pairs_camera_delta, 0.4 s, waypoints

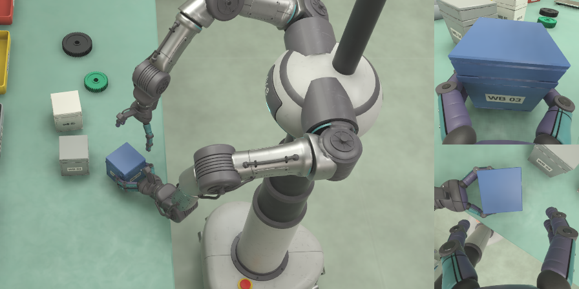R -188 -22 1547, -29 68 67, -72 -62 32, 82, tips 0 -47 96, 8 46 97, -8 46 97. L -207 63 1605, -72 -42 55, 68 -56 48, 60, tips 0 35 96, 8 -36 97, -8 -36 97. Camera 1415, 12 -55 -82

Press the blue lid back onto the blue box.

R: position x=+34 y=-87 z=+1 rotation rx=+0.0 ry=+0.4 rz=+0.3 grip=-1 thumb thumb_x=+0 thumb_y=+0 thumb_z=+0 index index_x=+0 index_y=+0 index_z=+0 middle middle_x=+0 middle_y=+0 middle_z=+0 | L: position x=-12 y=+10 z=-36 rotation rx=+1.5 ry=-7.2 rz=-10.9 grip=-15 thumb thumb_x=+0 thumb_y=-37 thumb_z=-10 index index_x=+0 index_y=+31 index_z=-6 middle middle_x=+0 middle_y=+31 middle_z=-6
